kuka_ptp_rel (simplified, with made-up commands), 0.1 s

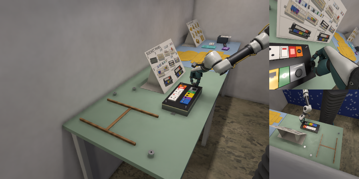R joints -34 60 90 15 -55 102, 248 -642 68, 0 0 -100, 25 -97 0, 7, tips 7 31 125, 23 61 126, 7 45 70, -10 41 63, -21 40 57. Torso joints 454. Base. Camera 667 354 599, -2 -87 -48, -100 5 -4

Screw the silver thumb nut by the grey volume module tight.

GRIP(0.0)
SET_thumb({thumb_x 1.1, thumb_y 0.5, thumb_z -0.6})
SET_index({index_x -2.2, index_y -0.2, index_z 0.3})
